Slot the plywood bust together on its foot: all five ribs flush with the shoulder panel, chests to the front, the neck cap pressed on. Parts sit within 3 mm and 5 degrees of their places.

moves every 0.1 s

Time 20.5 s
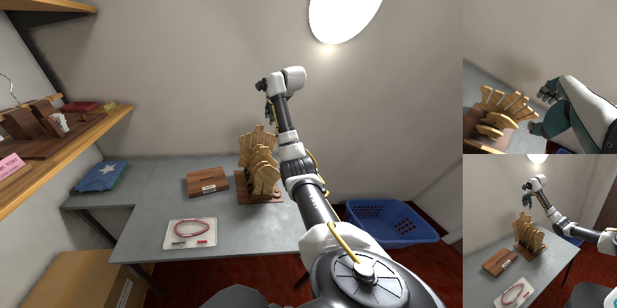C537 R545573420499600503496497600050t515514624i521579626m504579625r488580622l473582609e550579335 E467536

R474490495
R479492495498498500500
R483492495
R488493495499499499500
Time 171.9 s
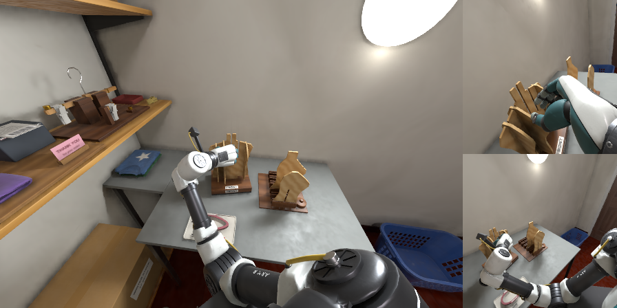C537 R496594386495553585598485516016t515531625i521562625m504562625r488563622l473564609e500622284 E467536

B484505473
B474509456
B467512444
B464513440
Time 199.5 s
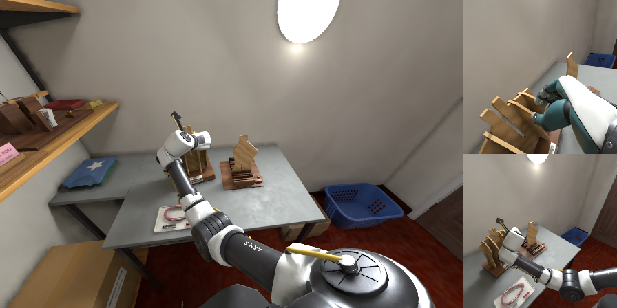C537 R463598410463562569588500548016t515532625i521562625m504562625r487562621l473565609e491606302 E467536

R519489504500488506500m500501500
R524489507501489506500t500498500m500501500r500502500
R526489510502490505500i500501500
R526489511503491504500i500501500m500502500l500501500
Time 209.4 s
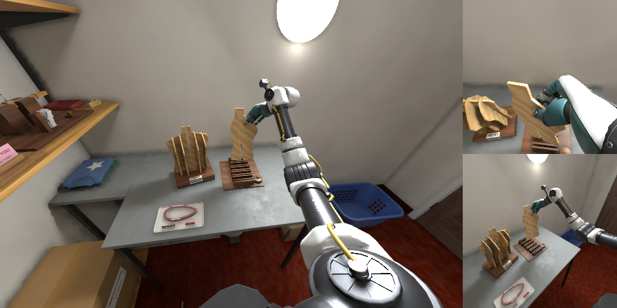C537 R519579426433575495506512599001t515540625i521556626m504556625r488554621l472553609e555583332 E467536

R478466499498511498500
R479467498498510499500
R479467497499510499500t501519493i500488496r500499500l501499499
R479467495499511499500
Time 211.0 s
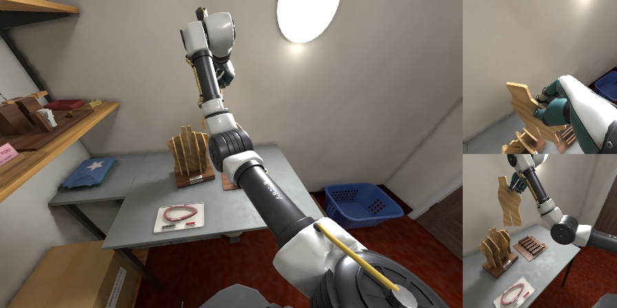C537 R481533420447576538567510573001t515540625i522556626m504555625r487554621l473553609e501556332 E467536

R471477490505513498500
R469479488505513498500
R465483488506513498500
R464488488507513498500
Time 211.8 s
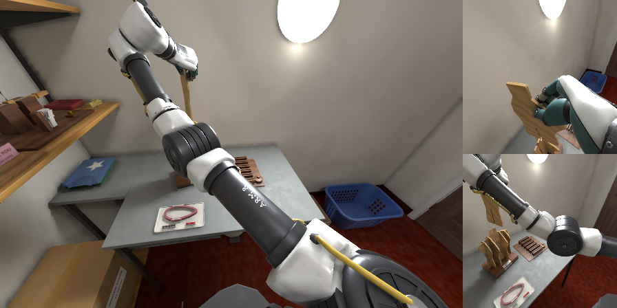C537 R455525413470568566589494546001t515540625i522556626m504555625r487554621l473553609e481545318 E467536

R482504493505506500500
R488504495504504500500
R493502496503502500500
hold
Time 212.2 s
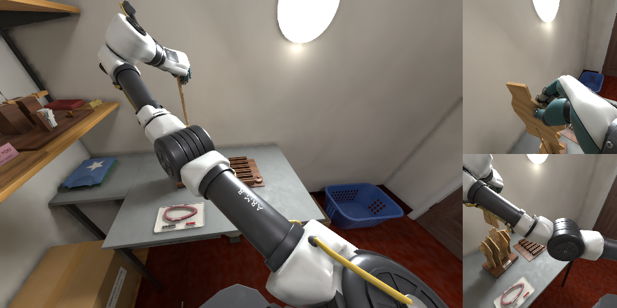C537 R451527412473565571591492541001t515540625i522556626m504555625r487554621l473553609e478545315 E467536

hold
hold
R500500498
R500502498500500501500
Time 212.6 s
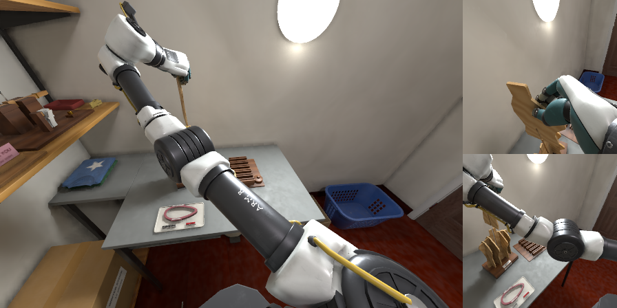C537 R451527412473565571591492541001t515540625i522556626m504555625r487554621l473553609e478546315 E467536

R500502499t500519493i498488495m500498500r500499500
R500502499
R500501498
R499501498
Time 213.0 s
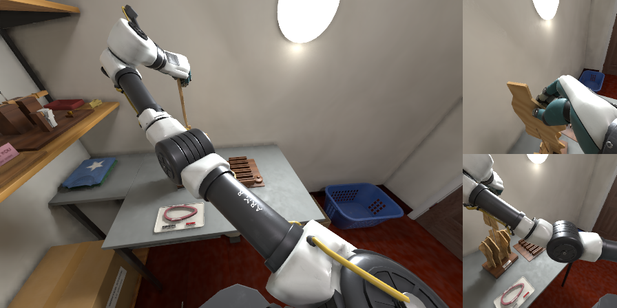C537 R451529413473565571591493541001t515540625i521556626m504556626r487554622l473553609e478547315 E467536

R499501498500500501500
R499502498
R500502499
R500503499
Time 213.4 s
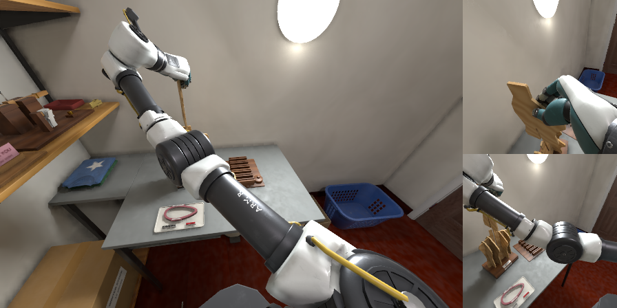C537 R451531413472565571591494541001t515540625i521556626m504556626r487554622l473553609e478548315 E467536

R500505499
R500507498
R500508498500499500500
R500508498
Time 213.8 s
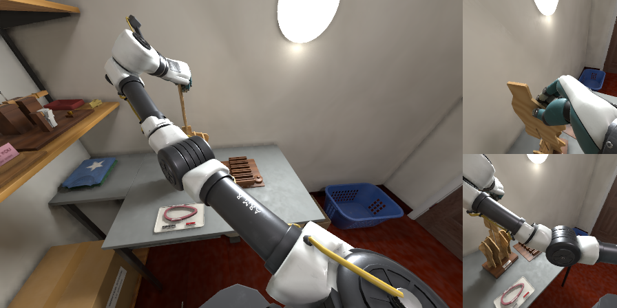C537 R451534413471565570591494542001t515540625i521556626m504556626r487554622l473553609e478552315 E467536

R500508498500500500500
R500507498
R500505498
R500502498
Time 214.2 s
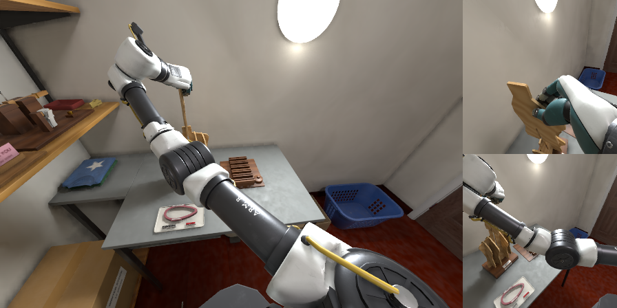C537 R451538413472565571591494542001t515540625i521556626m504556626r487554622l473553609e478555315 E467536

hold
R500499497
hold
hold
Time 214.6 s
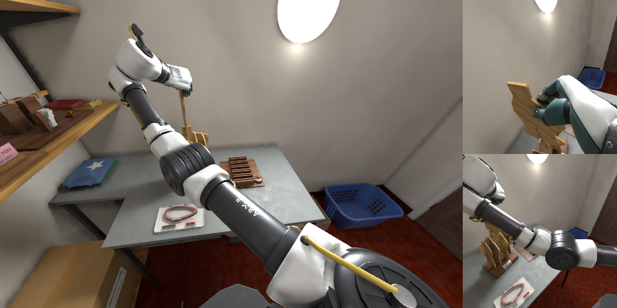C537 R451538413472565571591494542001t515540625i521556626m504556626r487554622l473553609e478556315 E467536

Rt500518493m501497498r500498499
hold
R500499498
R500500498
R500501499500499499500
R501501499
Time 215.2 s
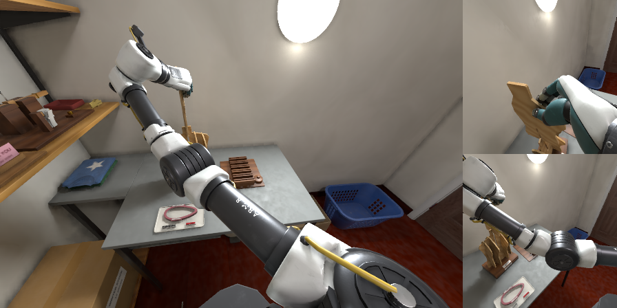C537 R451539413472565570590494542001t515540625i521556626m505556625r487554621l473552609e478557315 E467536

R501502498501499500500
R500502498501499500500
R499503498
R498505498
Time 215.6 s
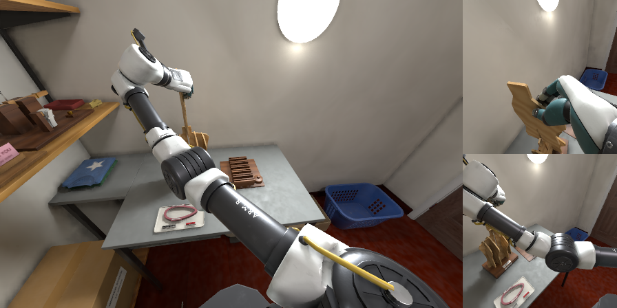C537 R451541414471565570590493543001t515540625i521556626m505555625r487554621l473552609e478559315 E467536

R498509498
R499513498
R500516498
R500517498
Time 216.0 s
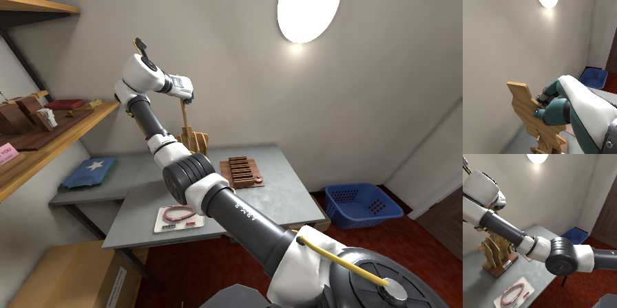C537 R451546414471565570590493543001t515540625i521556626m505555625r487554621l473552609e478564314 E467536

R499518498
R499518499
R499514499
R500510499m500498500r500499500l499500500
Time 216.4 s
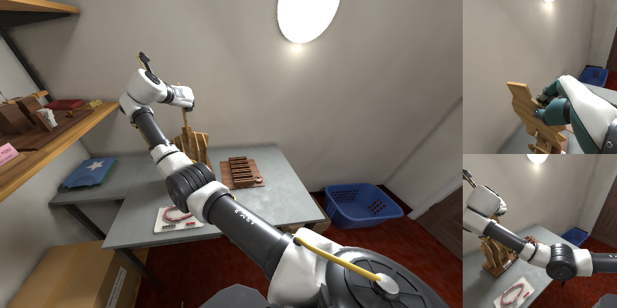C537 R450554414471565570590493543001t515540625i521556626m505555625r487554621l473552609e479570313 E467536

R501505498
hold
hold
hold
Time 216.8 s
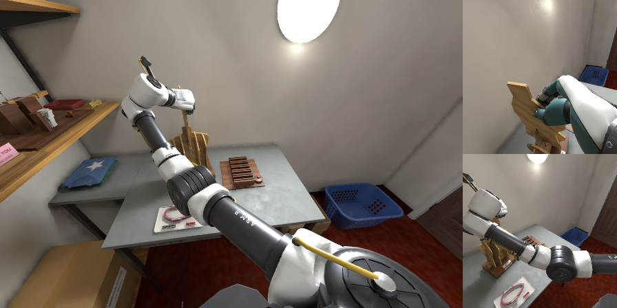C537 R451556414471565570590493543001t515540625i521556626m504556626r487554622l472553609e479572313 E467536

R499499498m500497498l501498500
R499501498
R499504498
R499505498
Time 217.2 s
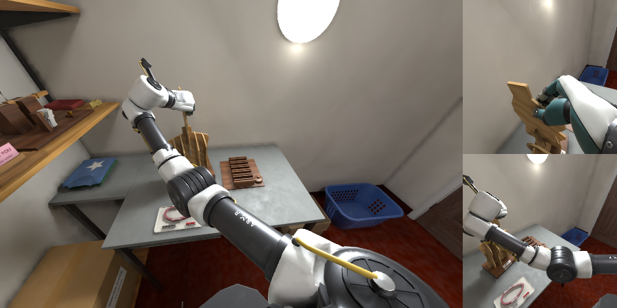C537 R450558414471565570590493543001t515540625i521556626m504556625r487554622l472552609e479572313 E467536

R499506498
R499508498
R500510498
R500512499
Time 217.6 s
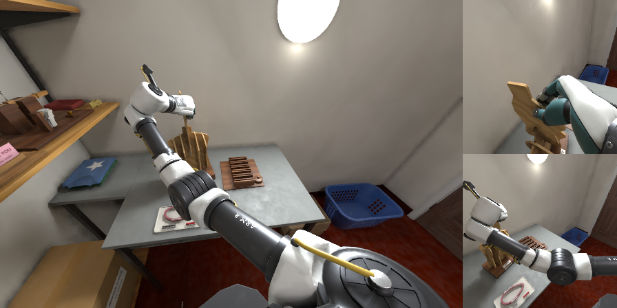C537 R450562414471565570590493543001t515540625i521556626m504556625r487554622l472552609e479575312 E467536

R499513499
R499515498
R499514498
R500514498
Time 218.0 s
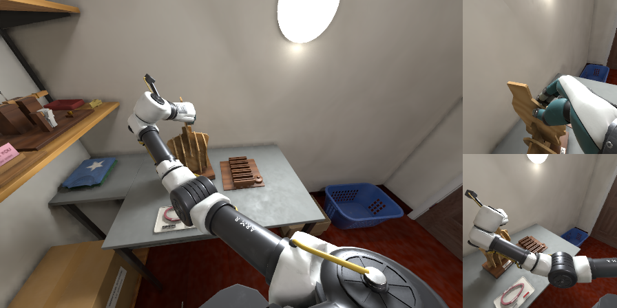C537 R450568414471565570590493543001t515540625i521556626m504556625r487554622l472552609e480579311 E467536

R500512498
R500510499
R499507499
R500504498
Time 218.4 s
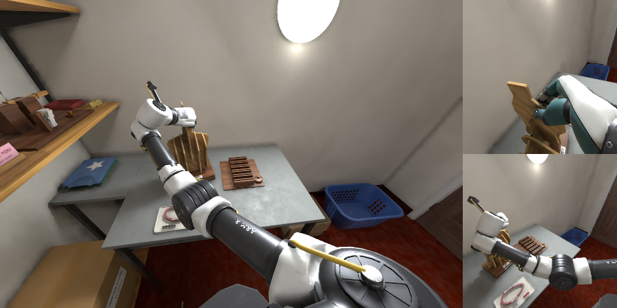C537 R450574414471565570590493543001t515540625i521556626m504556625r487554622l472552609e480582310 E467536

R500501498
hold
hold
R500500498i500487495m500498499
R501502499
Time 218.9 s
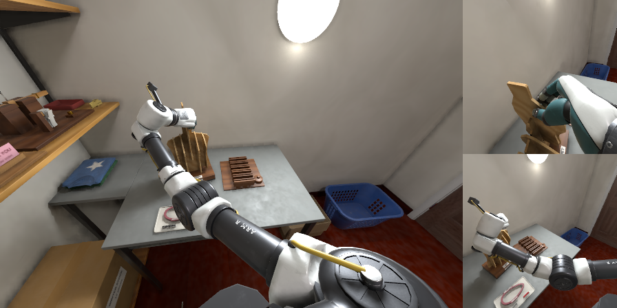C537 R450575414471565570590493543001t515540625i521556626m504556625r487554622l472552609e480583310 E467536

R501504499
R501505498
R500506498
R500505498
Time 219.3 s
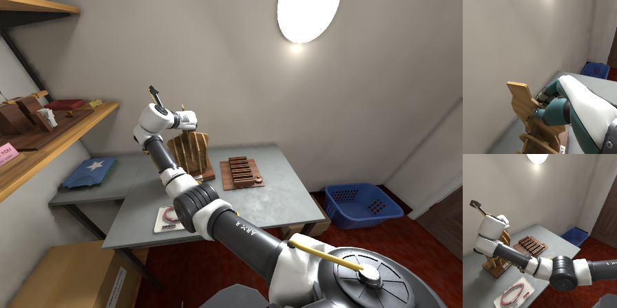C537 R450578414471565570590493543001t515540625i522556626m504556625r487554622l472552609e481585310 E467536

R500506498
R500508498
R500510498
R500512498
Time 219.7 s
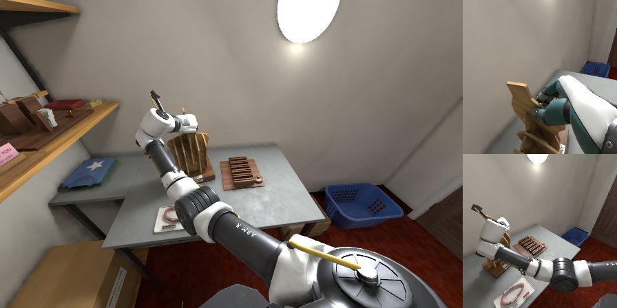C537 R450582414471565570590493543001t515540625i522556626m504556625r487554622l473552609e482587309 E467536

R500512498
R500512499
R500512499
R500512498
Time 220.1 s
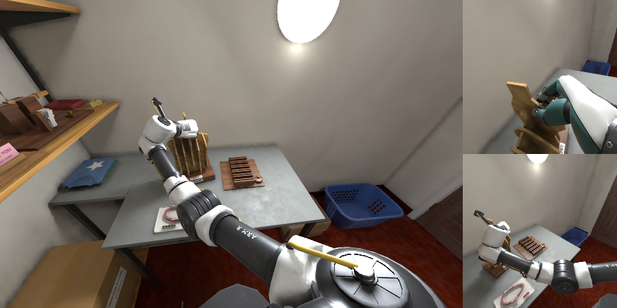C537 R450587414471565570590493543001t515540625i522556626m504556625r487554622l473552609e482590308 E467536

R500510498
R500506498
R500502498
hold
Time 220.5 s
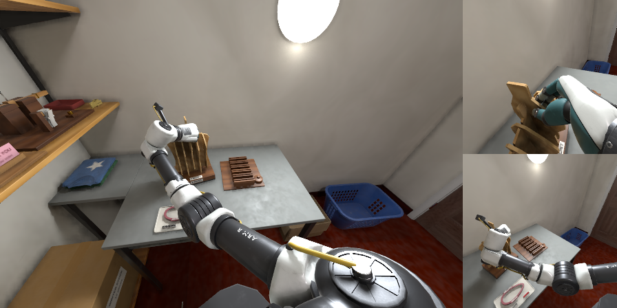C537 R450591414471565570590493543001t515540625i522556626m504556625r487554622l473552609e483591307 E467536

hold
hold
R499500499
R499503499
R499506499t500517493m500499500r501498499l501498499
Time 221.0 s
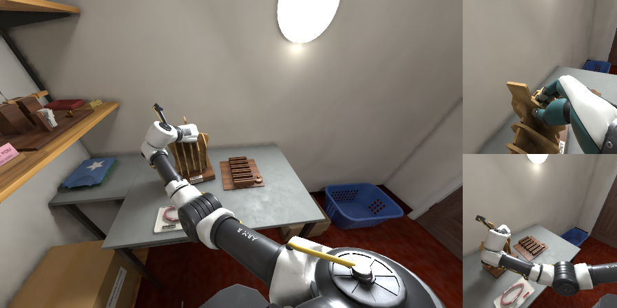C537 R450592414471565570590493543001t515540625i522556626m504556625r487554622l473552609e483591307 E467536

R500508499
R500509499
R499510498
R499510499
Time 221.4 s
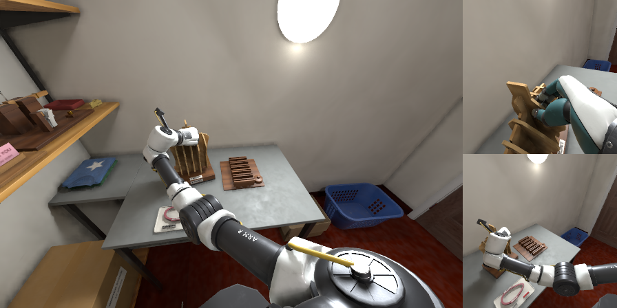C537 R450597415471565570590493543001t515539625i523556626m504556625r488553621l473551609e484593307 E467536

R499509499
R500507499
R500506498
R500504498
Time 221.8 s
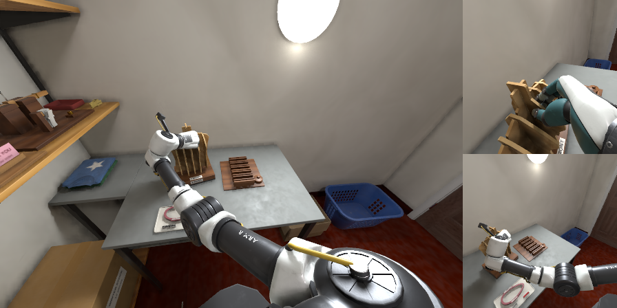C537 R450601415471565570590493543001t515539625i523556626m504556625r488553621l473551609e484594306 E467536

R500502498
hold
hold
hold
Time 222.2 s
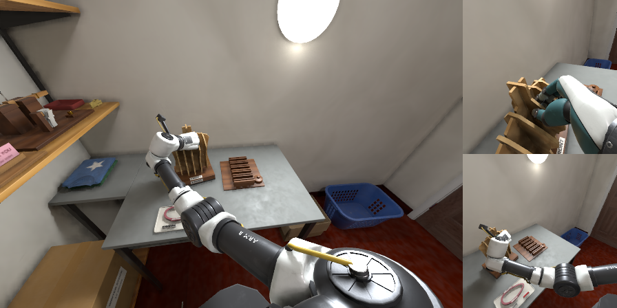C537 R450602415471565570590493543001t515539625i523556626m504556625r488553621l473551609e484595306 E467536

R500500499
R500502499t499513496i498491497r500499500l500499500
Rt500505499i499497499r500499500l500499500
Rt500499500i500501500m500501500r500501500l500501500
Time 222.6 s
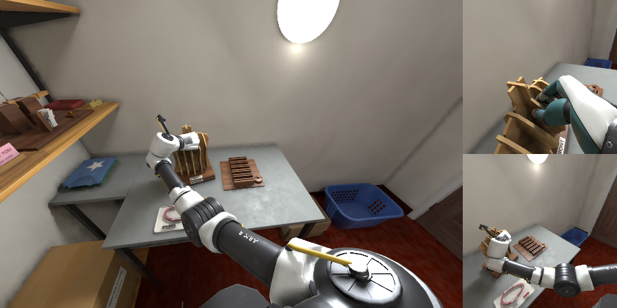C537 R450602415471565571590493543003t516538625i522556626m504556625r488553621l473551609e484595306 E467536

Rt500497500i501503500m500504500r500504500l500503500
Rt500495500i501505500m500506500r500505500l500505500
Rt499495499i500504499m500506500r500506500l499508500
Rt499497499i499502499l500506500
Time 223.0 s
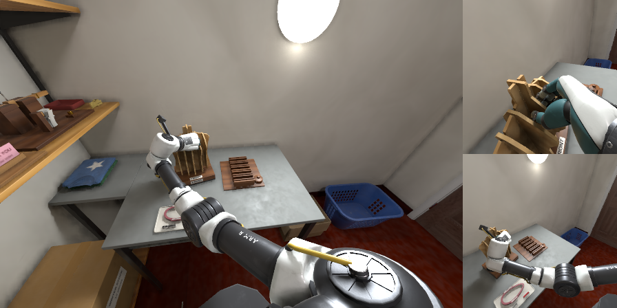C537 R450603415471565570590493543012t515534625i523561626m504560625r488559621l473557609e485595306 E467536

Rm500504500l499507500
Ri499499500l500504500
R501496496m499503501
R503493494
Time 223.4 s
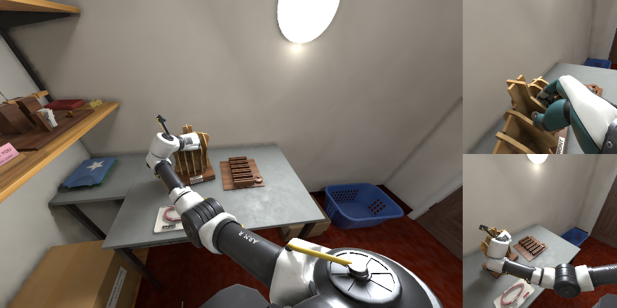C537 R450603414471565570590493543013t515533624i521560625m504562625r488560621l473562609e485595306 E467536

R504489490
R505484487
R505479483m500500501
R506476483m501497500
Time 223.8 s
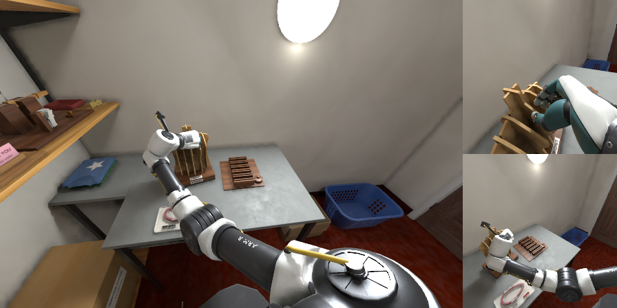C537 R452597410471565570590493543014t515533624i521560625m503564626r488560621l473562609e484598303 E467536

R504483488m501496499
hold
hold
hold
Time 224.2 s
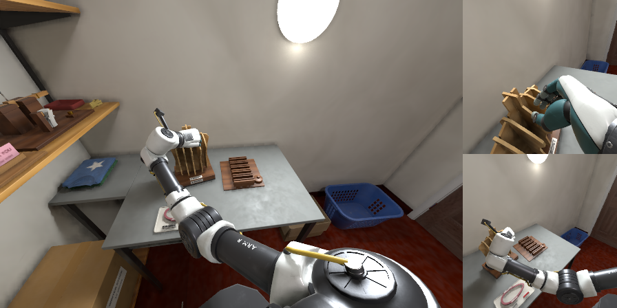C537 R453594408471565570590493543012t515533624i521560625m504560625r488560621l473562609e484599302 E467536

hold
R501496497499498500500
R502495496497496499500t500499500i500501500m500501500r500501500l500501500
R506496497495493498500
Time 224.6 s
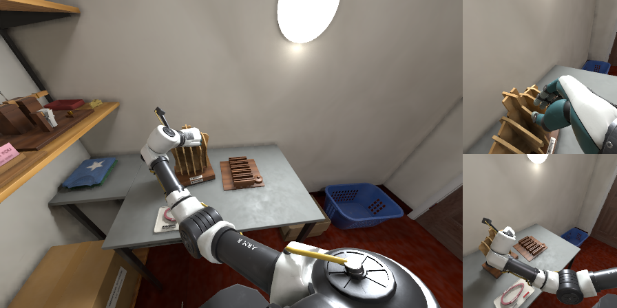C537 R454593407469567567588494547013t515533624i521560625m504560625r488561621l473563609e484599302 E467536

R511498499493490498500t500499500i500502500m500502500r500502500l500502500
R517500501492489497500
R522502501492489496500t500499500i500502500r500502500
R527507502493489495500m500501500
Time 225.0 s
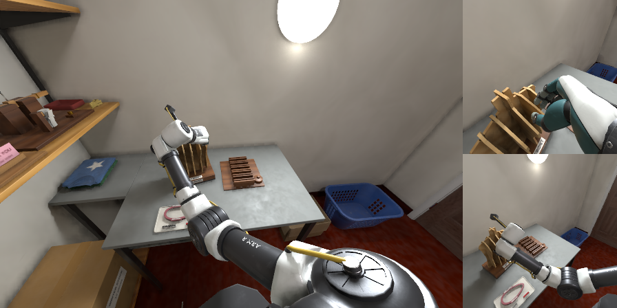C537 R461595407463575554579496561015t515532624i521562625m504562625r488563621l473564609e488602304 E467536

R532511504493489494500t500498500m500502500l500502500
R534513506494490494500r500501500
R536513506495490493500t501498500i500501500r500501500
R534513506496491492500r500501500
